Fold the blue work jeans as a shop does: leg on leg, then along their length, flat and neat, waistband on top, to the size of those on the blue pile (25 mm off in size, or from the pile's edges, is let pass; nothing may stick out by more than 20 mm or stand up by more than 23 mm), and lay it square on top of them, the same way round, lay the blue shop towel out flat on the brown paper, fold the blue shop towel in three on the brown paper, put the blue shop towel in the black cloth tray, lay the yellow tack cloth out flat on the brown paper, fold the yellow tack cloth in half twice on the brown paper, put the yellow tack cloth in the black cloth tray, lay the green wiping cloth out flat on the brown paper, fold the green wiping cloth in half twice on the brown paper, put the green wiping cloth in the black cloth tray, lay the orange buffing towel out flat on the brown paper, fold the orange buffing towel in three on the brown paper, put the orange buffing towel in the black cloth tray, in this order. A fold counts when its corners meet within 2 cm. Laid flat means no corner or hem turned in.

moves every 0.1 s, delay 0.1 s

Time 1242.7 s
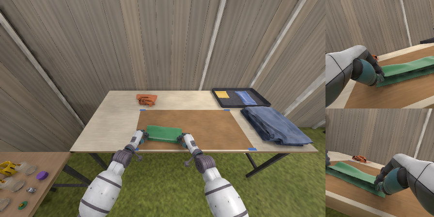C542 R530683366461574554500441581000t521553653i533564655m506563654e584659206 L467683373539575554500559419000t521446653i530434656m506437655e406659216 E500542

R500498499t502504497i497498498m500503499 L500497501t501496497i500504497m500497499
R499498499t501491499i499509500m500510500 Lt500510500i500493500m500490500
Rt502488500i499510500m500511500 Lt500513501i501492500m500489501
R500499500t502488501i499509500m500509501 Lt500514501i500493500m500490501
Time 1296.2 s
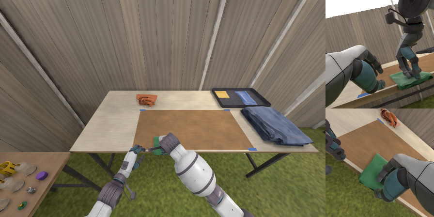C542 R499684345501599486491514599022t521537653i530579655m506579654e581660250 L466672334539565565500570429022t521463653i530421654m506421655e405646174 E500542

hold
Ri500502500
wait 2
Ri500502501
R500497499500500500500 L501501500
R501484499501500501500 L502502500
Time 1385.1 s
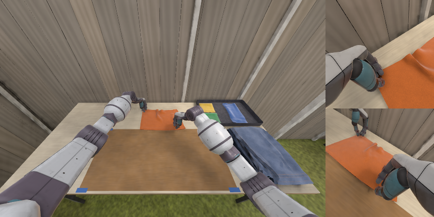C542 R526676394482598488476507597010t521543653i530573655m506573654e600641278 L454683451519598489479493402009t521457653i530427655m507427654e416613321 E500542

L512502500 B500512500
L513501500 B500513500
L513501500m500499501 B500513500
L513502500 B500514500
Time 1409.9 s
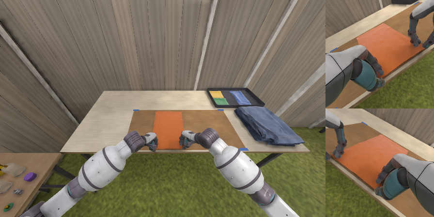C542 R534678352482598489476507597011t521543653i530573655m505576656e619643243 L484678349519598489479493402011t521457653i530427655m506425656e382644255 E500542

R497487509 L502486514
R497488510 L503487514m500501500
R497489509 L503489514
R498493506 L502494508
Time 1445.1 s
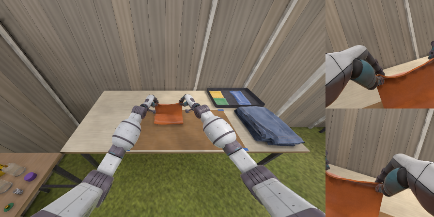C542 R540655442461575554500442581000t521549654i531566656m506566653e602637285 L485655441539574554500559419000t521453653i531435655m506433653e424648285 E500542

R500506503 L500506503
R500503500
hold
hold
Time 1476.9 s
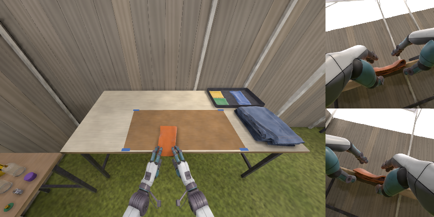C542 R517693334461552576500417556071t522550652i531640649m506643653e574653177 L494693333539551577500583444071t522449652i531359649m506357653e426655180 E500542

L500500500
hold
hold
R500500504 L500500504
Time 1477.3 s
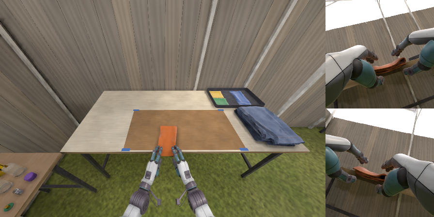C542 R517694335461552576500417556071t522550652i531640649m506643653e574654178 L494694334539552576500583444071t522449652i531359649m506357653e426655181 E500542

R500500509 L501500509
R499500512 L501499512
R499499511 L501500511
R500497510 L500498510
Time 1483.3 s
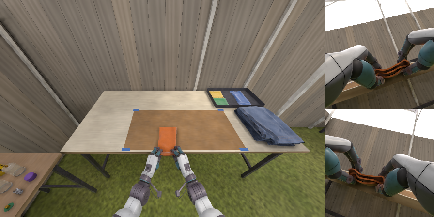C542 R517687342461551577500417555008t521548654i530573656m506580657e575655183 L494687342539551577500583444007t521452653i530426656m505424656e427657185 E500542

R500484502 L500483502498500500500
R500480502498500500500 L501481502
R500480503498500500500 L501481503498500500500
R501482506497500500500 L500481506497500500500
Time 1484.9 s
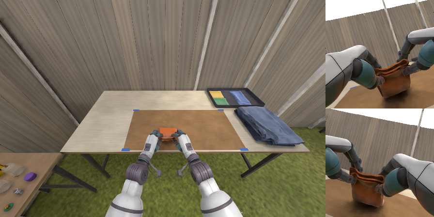C542 R517658354461563567501427569004t521548654i530572656m505573655e578658194 L494657354539563567500573431005t521452653i530426655m505426655e444661191 E500542

R500484511497500500500 L499484511497500500500
R500483511498500500500 L500482511498500500500e499504518
R501485510497500500500 L500484510497500500500
R500484511497500500500 L500484511497500500500e500504520
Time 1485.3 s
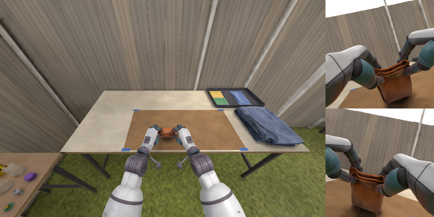C542 R517651359461566565501430572004t521548654i530572656m505573655e578660201 L494650359539566564500570428005t521452653i530426655m505427655e443663199 E500542

R500484511497500500500 L500483511497500500500e494504522
R500484512497500500500 L499484511497500500500e488504523
R500484511497500500500 L499484511497500500500e485503525
R500483511498500500500 L499484511497500500500e482502527
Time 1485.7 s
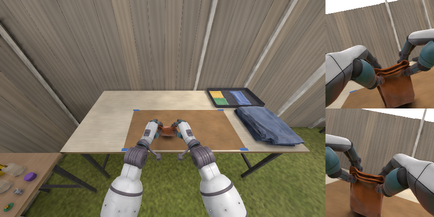C542 R517644363461569561501434575004t521548654i530572656m505573655e579662210 L494643363539569561500566425005t521452653i530426655m505427654e441665209 E500542

R500487508498500500500 L499488508
L500495503e493501509
hold
hold
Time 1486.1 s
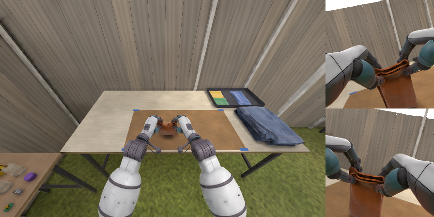C542 R517639367461571559501436577004t521548654i530572656m505573655e579662216 L494638366539571559500564423005t521452653i530426655m505427654e436665217 E500542

hold
hold
R500501501
R500501501 L500501500
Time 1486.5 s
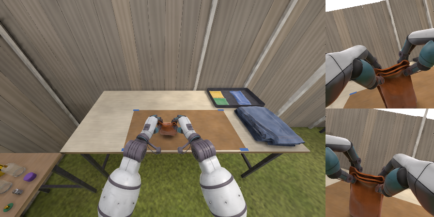C542 R517639366461570559501436577004t521548654i530572656m505573655e579662216 L494638366539570559500564423005t521452653i530426655m505427654e435665217 E500542

L500501500
hold
hold
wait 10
R500493506499500500500 L499493506498500500500e492500514
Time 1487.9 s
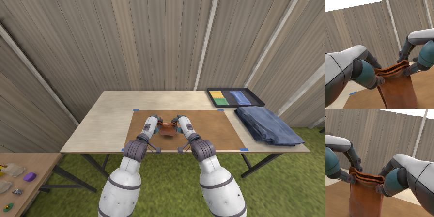C542 R517639367461570559501436577004t521548654i530572656m505573655e578662217 L494638366539570559500564423005t521452653i530426655m505427654e435665217 E500542

R500486512497500500500 L499486513497500500500e483499530
R500482516497500500500 L499482516497500500500e478497537
R500484516497500500500 L499485516496500500500e477496537
R500482515497500500500 L500483515497500500500e477494538
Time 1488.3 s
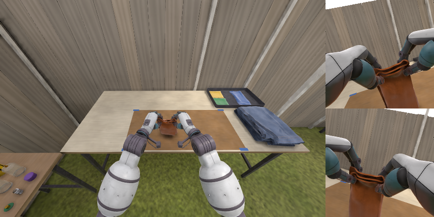C542 R517634371461572557501438579004t521548654i530572656m505573655e578663225 L494634371539572557500562421005t521452653i530426655m505427654e429665227 E500542

R500481515497500500500 L500481514497500500500e478493538
R500482515496500500500 L500482515497500500500
R501483515496500499500 L499483516497500500500
R501483515497500500500 L500483515497500500500
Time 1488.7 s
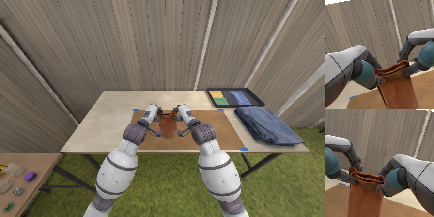C542 R517627378461575553501442582004t521548654i530572656m505573655e578662238 L494626377539575554501558419005t521452653i530426655m505427654e422662243 E500542

R500483515497500500500 L500483515497500500500
R500484516497500500500 L500484516497500500500
R501485517497500500500 L500485517497500500500
R501486518497500500500 L499486518497500500500
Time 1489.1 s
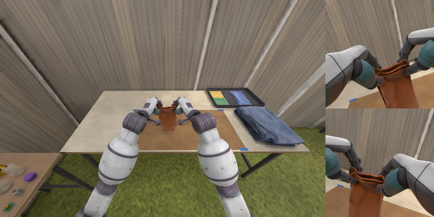C542 R517620384461577550501446584004t521548654i530571656m505573655e577660251 L494619384539577550501554416005t521452653i530427655m505427654e423660256 E500542

R500486518498500500500 L499486519497500500500e497489530
R500486518498500500500 L499486519497500500500e489486532
R500486518497500500500 L499486518497500500500
R500486518497500500500 L499487518497500500500e497488527
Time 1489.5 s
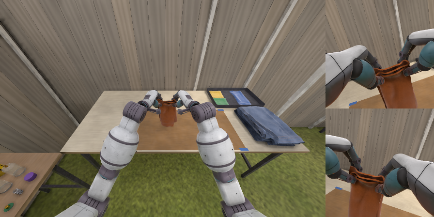C542 R517614392461579547501450586004t521548654i530571656m505573655e576657263 L494613392539580546501550414005t521452653i530427655m505427654e422655269 E500542

R501486519497500499500 L500486518497500500500e492485528
R501487519497500500500 L500487518497500500500
R501488519498500500500 L499488518498500500500
R501492520498500500500 L499492519498500500500
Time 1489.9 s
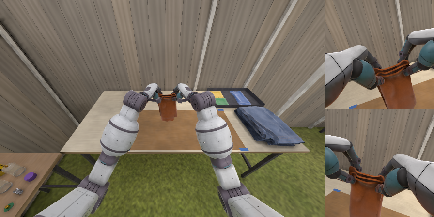C542 R517608401461581543501454589004t521548654i530571656m505573654e575652276 L494608400539582543500546411005t521452653i530427655m505427654e420649281 E500542

R500493521498500500500 L499493521498500500500
R500495521 L499494522
R500496521499500500500 L499495522499500500500
R500496521499500500500e506487519 L500496522499500500500
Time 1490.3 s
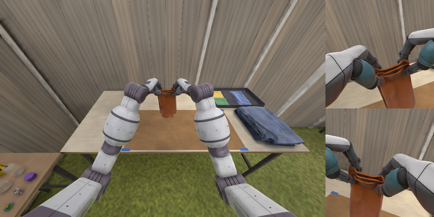C542 R517605410461583540500457590004t521548654i530571656m506573654e574647285 L494605409539583540500543410005t521452653i530427655m505427654e422645290 E500542

R501495522499500500500e516483521 L500495522499500500500
R502496522498500500500 L500496522498500500500
R501496521 L500496521
R500497513 L498497513
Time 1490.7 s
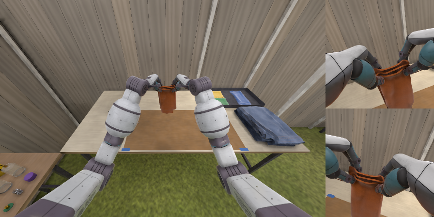C542 R518603419461584538500459591004t521548654i530571656m506573654e578641293 L494603418539584537500541409005t521452653i530427655m505427654e424640297 E500542

hold
hold
hold
hold
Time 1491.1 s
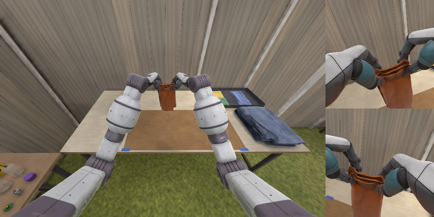C542 R518603422461584537500459591004t521548654i530571656m506573654e577639296 L494602422539584537500541409005t521452653i530427655m505427654e425638299 E500542

hold
hold
hold
hold
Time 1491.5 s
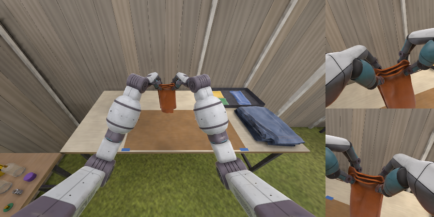C542 R518603422461584537500459591004t521548654i530571656m506573654e577639295 L494602422539584537500541409005t521452653i530427655m505427654e425638299 E500542

hold
L500500500
hold
hold
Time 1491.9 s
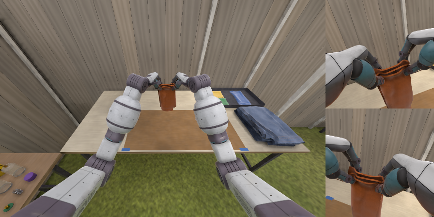C542 R518603422461584538500459591004t521548654i530571656m506573654e577639296 L494602422539584538500541409005t521452653i530427655m505427654e425638299 E500542

hold
hold
hold
hold
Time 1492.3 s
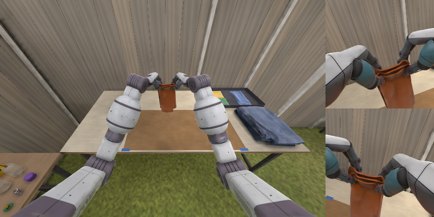C542 R518603422461584538500459591004t521548654i530571656m506573654e577639296 L494602422539584538500541409005t521452653i530427655m505427654e425638299 E500542

hold
hold
hold
hold
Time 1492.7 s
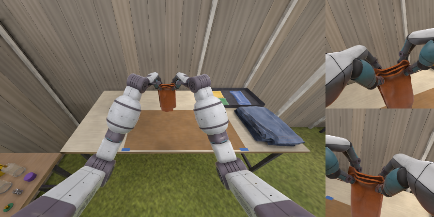C542 R518603422461584538500459591004t521548654i530571656m506573654e577639296 L494602422539584538500541409005t521452653i530427655m505427654e425638299 E500542

hold
hold
hold
hold
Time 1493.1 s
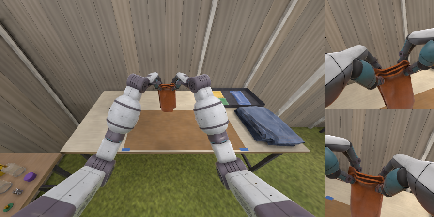C542 R518603422461584538500459591004t521548654i530571656m506573654e577639296 L494602422539584538500541409005t521452653i530427655m505427654e425638299 E500542

hold
hold
hold
hold
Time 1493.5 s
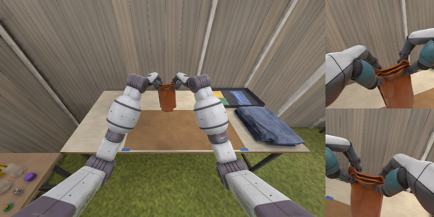C542 R518603422461584538500459591004t521548654i530571656m506573654e577639296 L494602422539584538500541409005t521452653i530427655m505427654e425638299 E500542

hold
hold
B501498500
B501496500
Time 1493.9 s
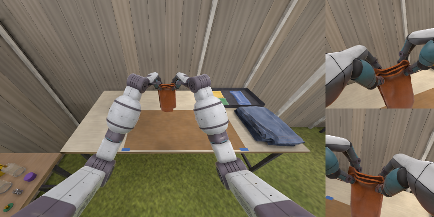C542 R518603422461584538500459591004t521548654i530571656m506573654e577639296 L494602422539584538500541409005t521452653i530427655m505427654e425638299 E500542

B502494500
B502493500
B503491500
B503489500
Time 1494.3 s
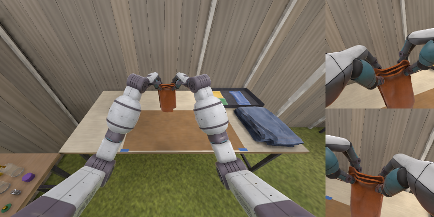C542 R518603422461584538500459591004t521548654i530571656m506573654e577639296 L494602422539584538500541409005t521452653i530427655m505427654e425638299 E500542

B504486500
B505485500
B505483500
B505481500
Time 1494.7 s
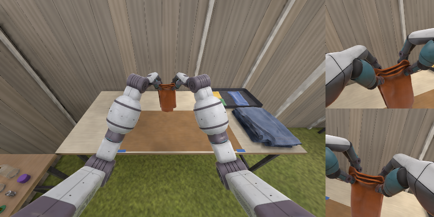C542 R518603422461584538500459591004t521548654i530571656m506573654e577639296 L494602422539584538500541409005t521452653i530427655m505427654e425638299 E500542

B506479501
B507478501
B507476500
B508475500
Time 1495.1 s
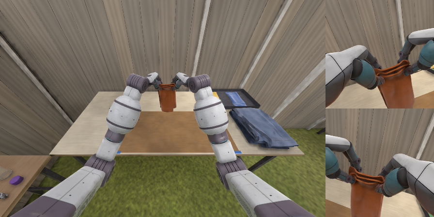C542 R518603422461584538500459591004t521548654i530571656m506573654e577639296 L494602422539584538500541409005t521452653i530427655m505427654e425638300 E500542

R501500500 B508473500
B509472500
B509470500
B509469501
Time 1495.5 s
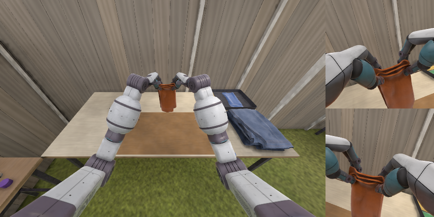C542 R518603422461584538500459591004t521548654i530571656m506573654e577639296 L494602422539584538500541409005t521452653i530427655m505427654e425638299 E500542

B510468501
B510467500
B510465500
B511464500
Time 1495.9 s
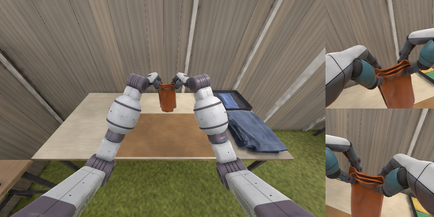C542 R518603422461584538500459591004t521548654i530571656m506573654e577639296 L494602422539584538500541409005t521452653i530427655m505427654e425638299 E500542

B511464501
B511463501
B511462500
B512461500
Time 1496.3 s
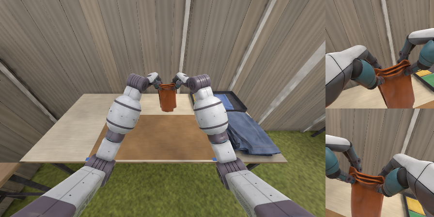C542 R518603422461584538500459591004t521548654i530571656m506573654e577639295 L494602422539584538500541409005t521452653i530427655m505427654e425638299 E500542

B512461500
B512461501
B512460501
B512460500
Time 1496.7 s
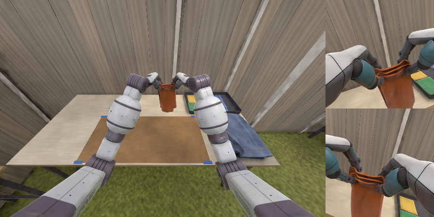C542 R518603422461584538500459591004t521548654i530571656m506573654e577639295 L494602422539584538500541409005t521452653i530427655m505427654e425638299 E500542

B512460500
B512460500
B512459501
B512459501
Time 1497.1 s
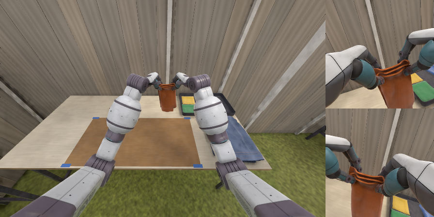C542 R518603422461584538500459591004t521548654i530571656m506573654e577639296 L494602422539584538500541409005t521452653i530427655m505427654e425638299 E500542

B512460500
B512461500
B512461500
B512461501
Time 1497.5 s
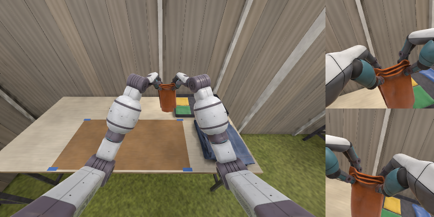C542 R518603422461584538500459591004t521548654i530571656m506573654e577639296 L494602422539584538500541409005t521452653i530427655m505427654e425638299 E500542

B512462501
B511463500
B511463500
B511464500
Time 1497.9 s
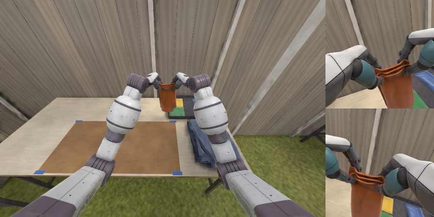C542 R518603422461584538500459591004t521548654i530571656m506573654e577639295 L494602422539584538500541409005t521452653i530427655m505427654e425638299 E500542

B511465501
B510466501
B510467500
B509469500
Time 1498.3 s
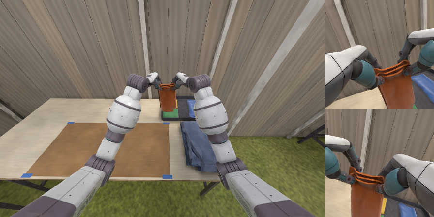C542 R518603422461584538500459591004t521548654i530571656m506573654e577639295 L494602422539584538500541409005t521452653i530427655m505427654e425638299 E500542

B509470500
B509471500
B508473500
B508475501
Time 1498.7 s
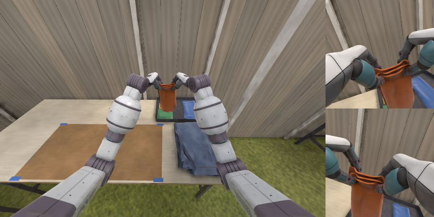C542 R518603422461584538500459591004t521548654i530571656m506573654e577639296 L494602422539584538500541409005t521452653i530427655m505427654e425638299 E500542

B507476501
B507477500
B506479500
B506481500
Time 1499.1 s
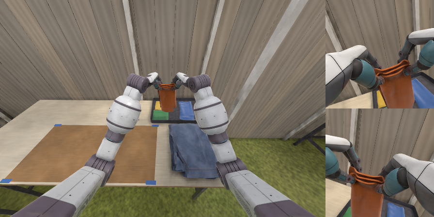C542 R518603422461584538500459591004t521548654i530571656m506573654e577639295 L494602422539584538500541409005t521452653i530427655m505427654e425638299 E500542

B505482500
B505484500
B504486500
B504488500
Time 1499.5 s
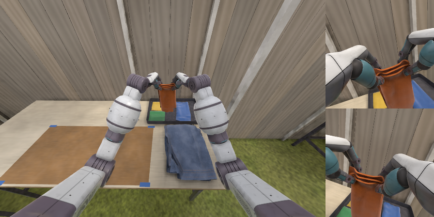C542 R518603422461584538500459591004t521548654i530571656m506573654e577639295 L494602422539584538500541409005t521452653i530427655m505427654e425638299 E500542

B503490500
B502492500
B502494500
B501496500
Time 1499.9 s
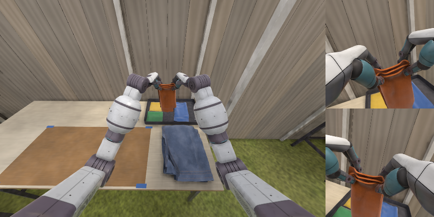C542 R518603422461584538500459591004t521548654i530571656m506573654e577639295 L494602422539584538500541409005t521452653i530427655m505427654e425638299 E500542

hold
hold
hold
hold
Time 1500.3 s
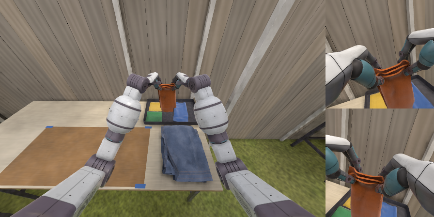C542 R518603422461584538500459591004t521548654i530571656m506573654e577639295 L494602422539584538500541409005t521452653i530427655m505427654e425638299 E500542

hold
hold
R500500500e508497501
Re523491503
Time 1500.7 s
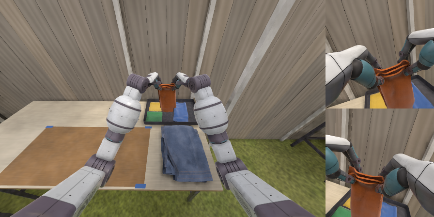C542 R518603422461584538500459591004t521548654i530571656m506573654e577639295 L494602422539584538500541409005t521452653i530427655m505427654e425638299 E500542

Re534485504
Re536482504
Re535480505
Re534479505
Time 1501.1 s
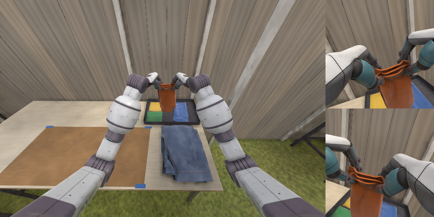C542 R517603422461584538500459591004t521548654i530571656m506573654e589634297 L494602422539584538500541409005t521452653i530427655m505427654e425638299 E500542

Re533478505
Re531477505 L500499500
Re529476505
Re522481503
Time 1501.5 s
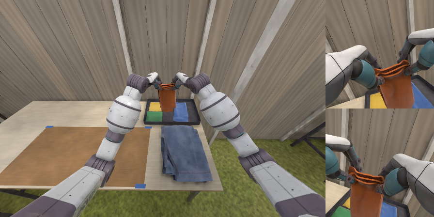C542 R517603422461584538501459591004t521548654i530571656m506573654e603624299 L494602422539584538500541409005t521452653i530427655m505427654e425638299 E500542

hold
hold
hold
hold
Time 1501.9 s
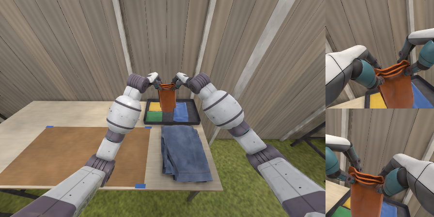C542 R517603422461584538500459591004t521548654i530571656m506573654e608620300 L494602422539584538500541409005t521452653i530427655m505427654e425638299 E500542

hold
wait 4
R501500501 L500500501
R503502507 L502502508e492494505
R505504514 L505505515e485488510
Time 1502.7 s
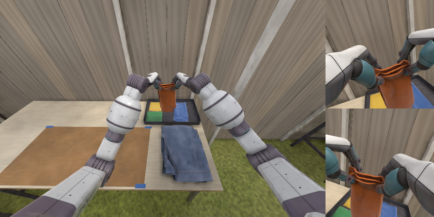C542 R518603422461584538500459591004t521548654i530571656m506573654e608620300 L494602422539584538500541409005t521452653i530427655m505427654e425638299 E500542

R505506518501500500500 L505507518501500500500
R505507518 L505507519
R506506516 L505506518
R506504516501501500500 L505504517
